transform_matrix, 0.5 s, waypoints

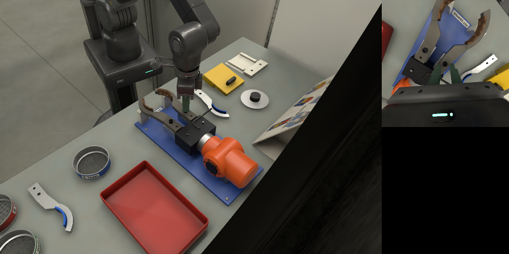R 531 31 116, 0 0 -100, -83 55 0, 22. Base. Camera 1059 -277 723, -55 34 -76, 51 86 2
matrix: -0.551 -0.834 0.001 0.531 -0.834 0.551 -0.004 0.031 0.003 -0.003 -1.000 0.116; gripper: 0.022
base: 0.000 0.000 0.000

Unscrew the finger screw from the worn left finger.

matrix: -1.000 0.017 -0.001 0.531 0.017 1.000 0.003 0.031 0.001 0.003 -1.000 0.111
